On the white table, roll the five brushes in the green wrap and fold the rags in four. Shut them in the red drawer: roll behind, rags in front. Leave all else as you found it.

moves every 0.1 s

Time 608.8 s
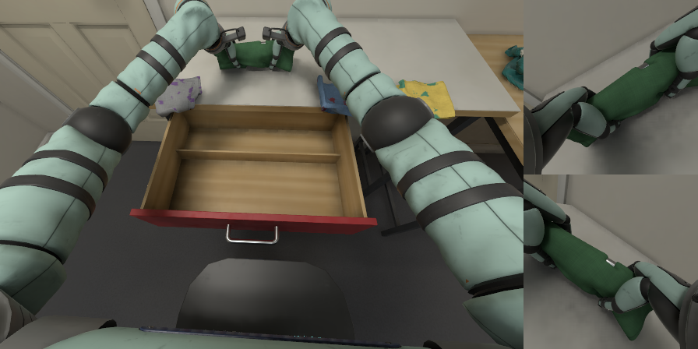C564 R505594392469595500494498600007t513529605i518551605m504547604e551559299 L481593388530595504507502400000t514464601i518453604m504452603e427566302 E503550

Ri500498500 Lt501490496m500501500
hold
hold
Rt500502500
Lt501491497
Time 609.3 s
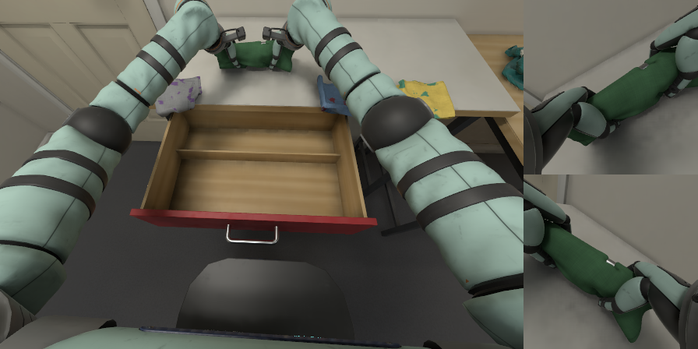C564 R505594392469595500494498600008t512528605i518551606m504547604e550559299 L481593388530595504507502400000t514463601i518453604m504453603e427566302 E503550

Li499507498m500500501
Lt501492498
Lt501493498
Lt501494498i500507498
Lt500496499i500506499
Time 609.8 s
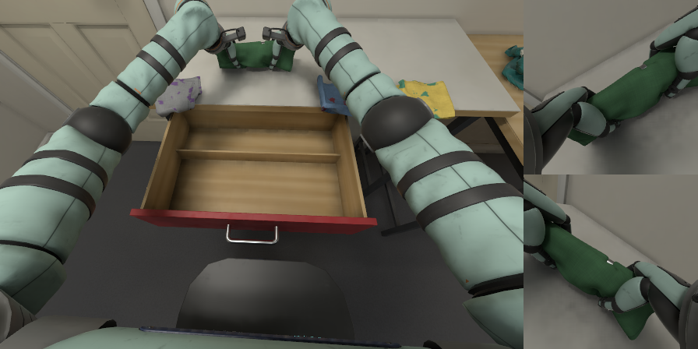C564 R505594392469595500494498600008t513528605i518551606m504547604e550559299 L481593388530595504507502400000t513463602i518452604m504452604e427566302 E503550

Lt500498499i500504499m500499500
Lt500499500i500503499m500499501
Lt500500501i500502499m500498501
Lt500500501
Li500501500
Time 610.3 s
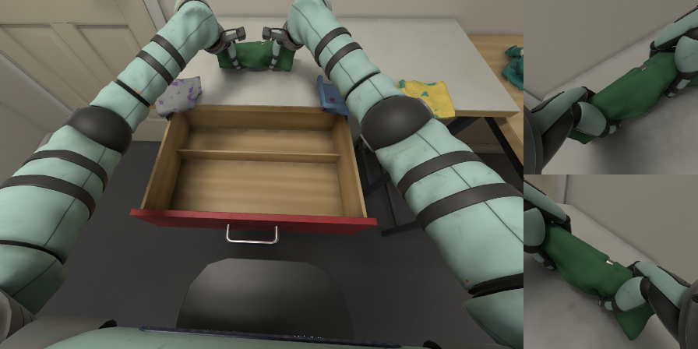C564 R505594392469595500494498600007t513529605i518550606m504547604e550559299 L481593388530595504507502400003t513467604i518452604m504451604e427566302 E503550

Lt500500499
Lt500500499
Lt500501500i500501500
hold
Lt500496499i500503499
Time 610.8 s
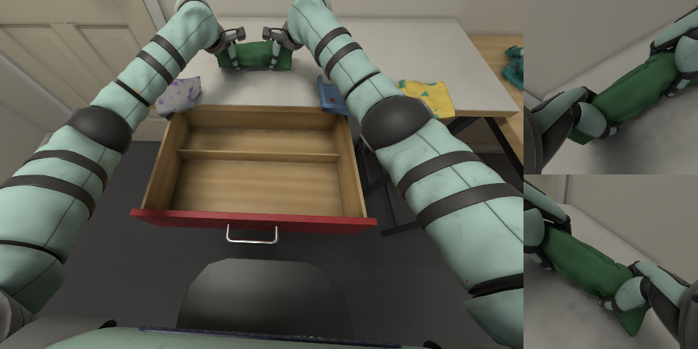C564 R505594392469595500494498600007t513529605i518550606m504547604e550559299 L481593388530595504507502400006t513470604i518451605m504450604e427566302 E503550

Lt501494499m500501500
hold
hold
Lt500497499
Lt500499500i499502500m500499500
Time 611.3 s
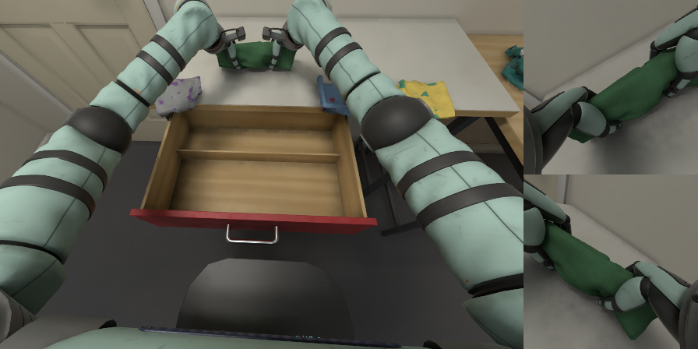C564 R505594392469595500494498600006t513529605i518550605m504547604e550559299 L481593388530595504507502400003t513466604i518452605m504451604e427566302 E503550

Lt499500500i499501500
Lt500501500
Li500501500m500499501
hold
hold
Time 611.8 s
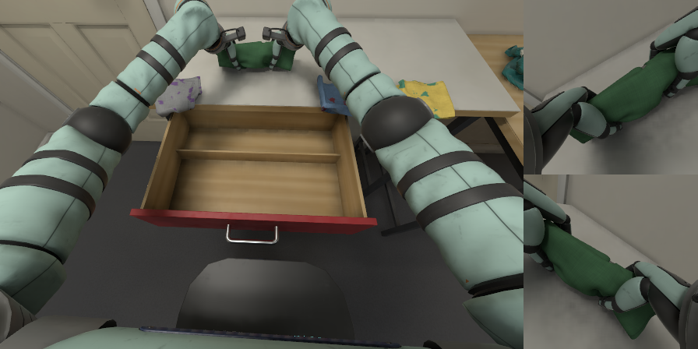C564 R505594392469595500494498600006t513529605i518550605m504547604e550559299 L481593388530595504507502400006t513469604i518450605m504450605e427566302 E503550

hold
Lt500500501m500499500
hold
Li500501500
hold
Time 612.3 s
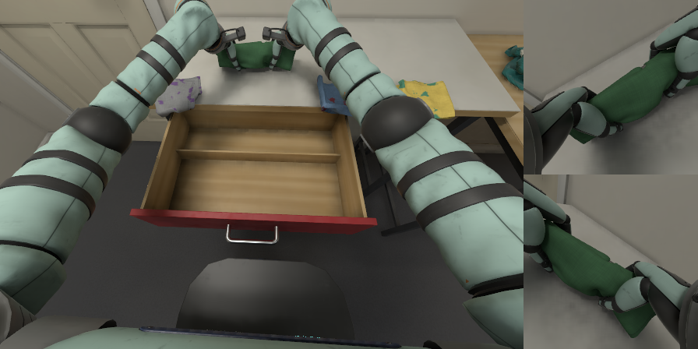C564 R505594392469595500494498600006t513529605i518550605m504547604e550559299 L481593388530595504507502400008t513470605i518450606m504450605e427566302 E503550

Lt500498499
Li500502499
hold
hold
Li500502500
